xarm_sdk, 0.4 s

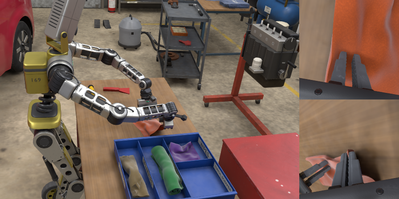R 600 -165 66, 10 55 -83, -5 -83 -56, 2. L 544 -9 17, 10 -30 -95, -99 -3 -10, 11. Base. Camera 67 -1705 1130, 24 84 -49, 97 -23 7
right.set_servo_cartesian([600.0, -165.0, 66.0, -146.1, -3.3, -5.9])
right.set_gripper_position(14)
left.set_servo_cartesian([544.3, -8.9, 17.3, -174.3, -17.4, -89.7])
left.set_gripper_position(88)
base.move(0.0, 0.0, 0.0)

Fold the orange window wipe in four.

right.set_servo_cartesian([596.6, -161.9, 43.0, -158.9, -4.8, -2.5])
right.set_gripper_position(2)
left.set_servo_cartesian([543.6, -7.9, 14.3, -174.4, -17.1, -89.7])
left.set_gripper_position(89)
base.move(-0.2, 0.0, 0.0)
